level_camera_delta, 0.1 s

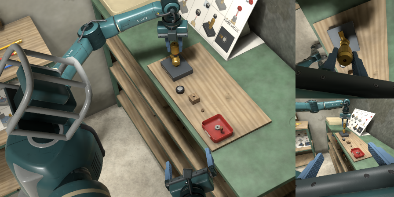R -19 1166 790, -4 20 98, 95 -30 10, 110. L -45 1296 1395, 0 100 -1, 100 0 -9, 33. Base. Camera 2277, -9 75 66, 99 11 0

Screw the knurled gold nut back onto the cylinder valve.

R501500501500500500500 L499504503501500501467 B500500500
